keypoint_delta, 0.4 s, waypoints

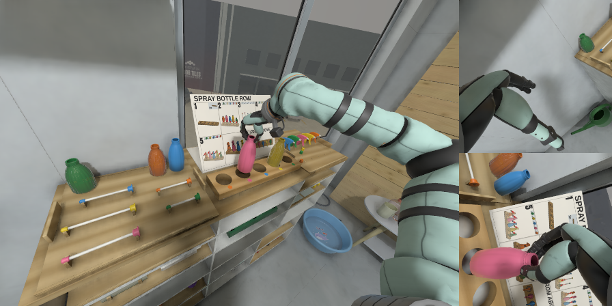R 106 225 449, 21 93 30, -82 0 57, 19, tips 13 23 104, 18 55 105, 3 55 105. L -457 79 -53, 0 100 0, 50 0 -86, 81, tips 13 10 103, 18 -89 104, 3 -90 105. Base. Head -31 19. Camera 415, 8 55 83, 99 -15 0

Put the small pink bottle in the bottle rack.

R504506503489498510514498493t501511497i499494498m500497499 L500500500 B500500500
